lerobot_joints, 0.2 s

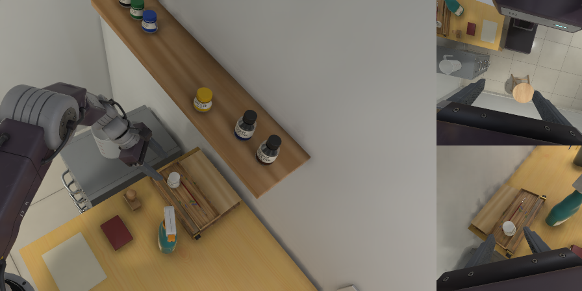R joints 49 71 76 -54 46 -51, 246 -633 142, -42 -40 -82, -70 71 1, 66. L joints -38 42 23 0 115 38, 401 -77 551, 0 0 -100, 0 100 0, 110. Torso joints 768. Camera -116 -376 981, 32 -45 -83, -62 -77 18
{"right_j1.pos": 49.1, "right_j2.pos": 70.7, "right_j3.pos": 75.8, "right_j4.pos": -53.8, "right_j5.pos": 45.7, "right_j6.pos": -50.8, "right_grip.pos": 60, "left_j1.pos": -37.7, "left_j2.pos": 41.9, "left_j3.pos": 22.6, "left_j4.pos": 0.0, "left_j5.pos": 115.4, "left_j6.pos": 37.7, "left_grip.pos": 100, "t1.pos": 767.9}

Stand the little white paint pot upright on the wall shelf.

{"right_j1.pos": 49.8, "right_j2.pos": 72.5, "right_j3.pos": 74.5, "right_j4.pos": -54.9, "right_j5.pos": 44.7, "right_j6.pos": -50.4, "right_grip.pos": 60, "left_j1.pos": -37.6, "left_j2.pos": 41.7, "left_j3.pos": 23.0, "left_j4.pos": 0.0, "left_j5.pos": 115.3, "left_j6.pos": 37.6, "left_grip.pos": 100, "t1.pos": 767.9}
